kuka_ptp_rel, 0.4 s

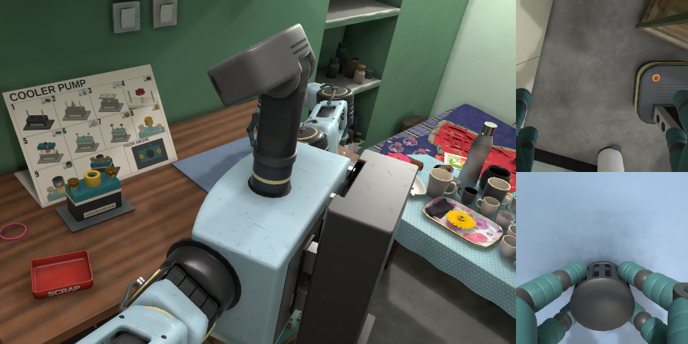R joints 73 90 -85 63 -84 79 -4, 347 -677 39, 0 0 -100, -92 40 0, 24, tips 19 -20 130, 19 21 130, -19 24 131, -19 -23 131. L joints 30 119 -25 111 -64 88 -83, 337 470 221, 0 0 -100, 0 -100 0, 112, tips 19 66 131, 19 -66 131, -19 -66 131, -19 66 131. Torso joints 631. Base. Camera -160 576 811, 32 -78 -55, -89 -44 11

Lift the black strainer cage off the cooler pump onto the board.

R: PTP_REL {A1 -0.74, A2 -0.24, A3 -0.52, A4 -0.41, A5 0.63, A6 -1.10, A7 -0.29}
R: GRIP(9.5)
R: SET_index({index_x 0.0, index_y 0.0, index_z -1.0})
R: SET_ring({ring_x 0.0, ring_y 0.8, ring_z -1.0})
